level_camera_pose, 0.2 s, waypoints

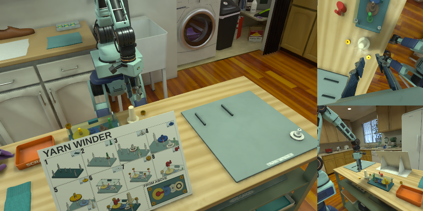R -151 609 879, 0 100 0, -84 0 55, 42. Base. Camera 740, -4 61 79, 100 6 0
R462652470500600500416500555042 B500500500

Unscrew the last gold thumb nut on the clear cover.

R452649465500600500448500586042
